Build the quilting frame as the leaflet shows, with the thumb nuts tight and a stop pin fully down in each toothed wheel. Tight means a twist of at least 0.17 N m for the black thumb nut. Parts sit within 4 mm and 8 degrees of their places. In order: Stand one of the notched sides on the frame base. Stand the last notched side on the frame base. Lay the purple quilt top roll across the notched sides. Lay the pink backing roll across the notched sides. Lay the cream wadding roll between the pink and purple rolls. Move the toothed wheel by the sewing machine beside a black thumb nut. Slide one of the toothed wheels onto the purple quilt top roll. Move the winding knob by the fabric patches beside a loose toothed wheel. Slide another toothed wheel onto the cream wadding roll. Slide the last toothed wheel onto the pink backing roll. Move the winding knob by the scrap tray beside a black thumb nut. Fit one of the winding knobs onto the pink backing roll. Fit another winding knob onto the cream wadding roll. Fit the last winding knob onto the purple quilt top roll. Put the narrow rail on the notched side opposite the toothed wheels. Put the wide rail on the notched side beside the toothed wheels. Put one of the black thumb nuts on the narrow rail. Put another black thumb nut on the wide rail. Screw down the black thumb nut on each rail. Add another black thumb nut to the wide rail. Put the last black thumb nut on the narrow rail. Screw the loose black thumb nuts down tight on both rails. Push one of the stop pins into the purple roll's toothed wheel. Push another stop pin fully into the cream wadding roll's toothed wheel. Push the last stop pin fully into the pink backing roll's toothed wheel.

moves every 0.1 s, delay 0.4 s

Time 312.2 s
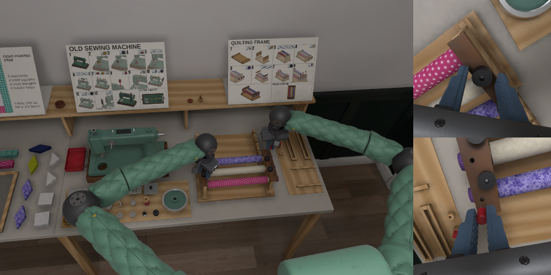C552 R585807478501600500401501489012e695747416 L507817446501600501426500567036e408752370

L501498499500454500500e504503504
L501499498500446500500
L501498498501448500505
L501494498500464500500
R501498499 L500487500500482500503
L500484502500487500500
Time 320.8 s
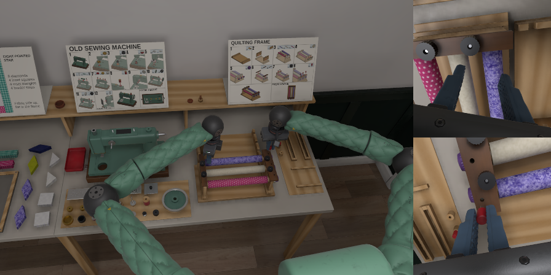C552 R585807478501600500401501489012e695746416 L516811466501600498522502598044e421761383

L513503503501493500505
L506501501501496500500
hold
L500498499500500499497
L500498499
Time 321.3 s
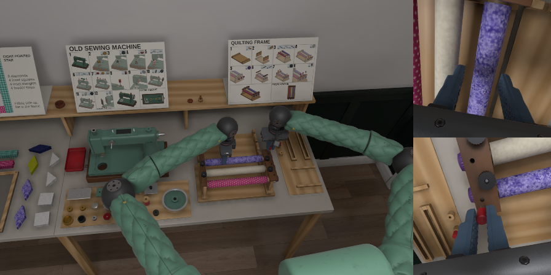C552 R585807478501600500401501489012e695746416 L530818470501600498495502600044e432766391

hold
hold
hold
hold
L500504499
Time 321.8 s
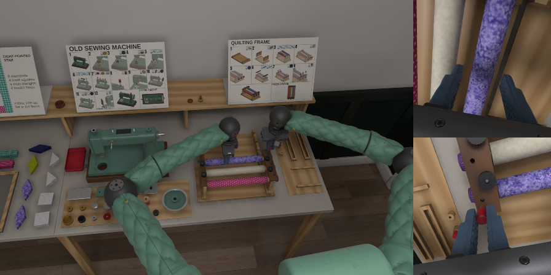C552 R585807478500600500401500489012e695746416 L532819471502600499490501599046e433767392

L499510500500500501500
L499514501
L500514501
L500512500
L500509500
L500504499
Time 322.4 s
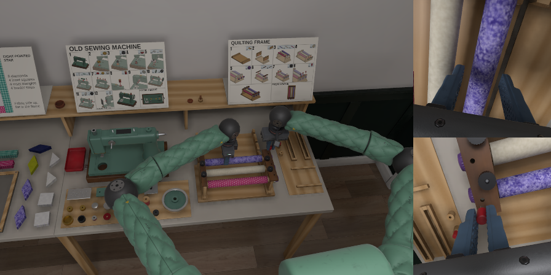C552 R585807478500600500401500489012e695746416 L532822471501600499490501600046e434768392

hold
hold
L500499499500500500485
hold
hold
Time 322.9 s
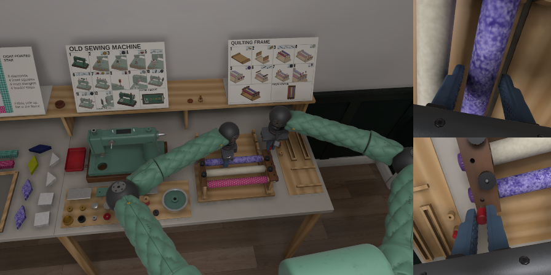C552 R585807478500600500401500489012e695746416 L532828471501600499490501599046e434771391

hold
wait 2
L500498499504500500497
L500498499508500501500
L499499500510500501500
L499499500511500501500
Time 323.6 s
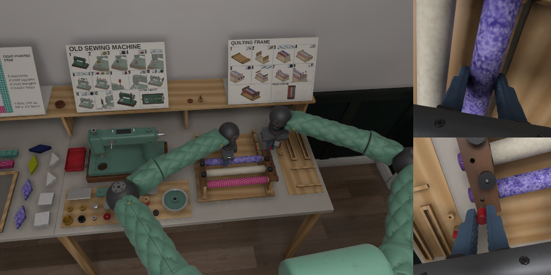C552 R585807478500600500401500489012e695746416 L532828471501600499490501599033e434771392

L499499500510500501500
L500499499508500501500e499501499
hold
L500499499501501500500
hold
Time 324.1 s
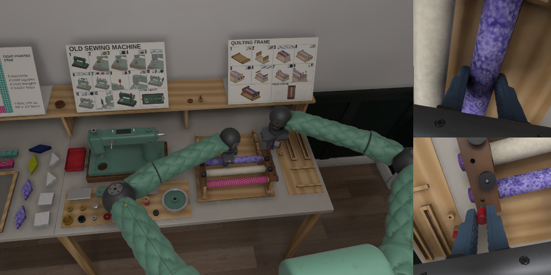C552 R585807478500600500401500489012e695746416 L532828472500599515490485598033e431771389

hold
R499502497
R499506496
R500507497
R501506498
R500503499
